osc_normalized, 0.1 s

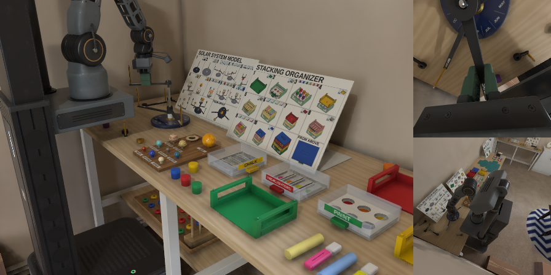R 321 74 940, 0 0 -100, -56 -83 0, 12. Base. Camera -354 -1303 1285, 54 76 -37, 81 -58 -2

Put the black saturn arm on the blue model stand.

[0.001, 0.001, -0.015, 0.000, 0.000, 0.000, 1.00, 0.000, 0.000, 0.000]
